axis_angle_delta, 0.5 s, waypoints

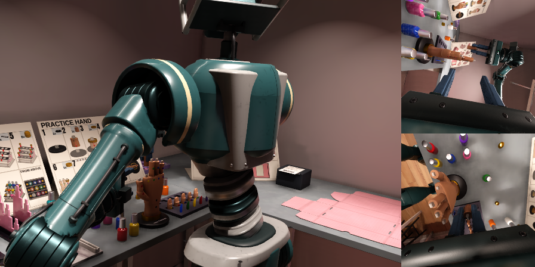R 409 -141 201, 0 0 -100, 100 1 0, 15. L 291 43 183, 38 -93 0, 0 0 100, 56. Base. Camera -479 772 527, 58 -79 -18, -79 -60 7

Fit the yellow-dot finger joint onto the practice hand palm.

right position: -3.1 6.2 1.3; rotation: 0.56 0.47 -0.68 0.7; gripper: 0.8
left position: 0.0 0.0 0.0
